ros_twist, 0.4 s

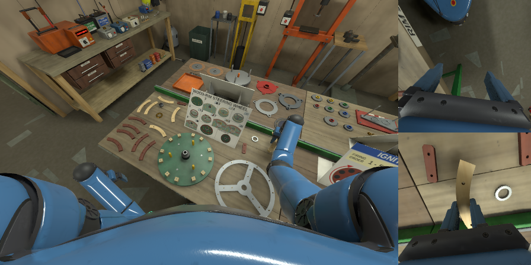R 528 -513 75, 1 -1 -100, 48 88 0, 26. L 270 442 101, 0 0 -100, -50 86 0, 94. Base. Camera 102 -2 848, 55 -1 -83, -2 -100 0

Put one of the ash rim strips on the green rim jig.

right_twist: {linear: {x: -0.048, y: 0.170, z: 0.059}, angular: {x: 0.01, y: 0.01, z: -0.04}}
right_gripper: {position: 0.000}
left_twist: {linear: {x: 0.000, y: 0.000, z: 0.000}, angular: {x: 0.00, y: 0.00, z: 0.00}}
left_gripper: {position: 0.094}
cmd_vel: {linear: {x: 0.000, y: 0.000}, angular: {z: 0.000}}
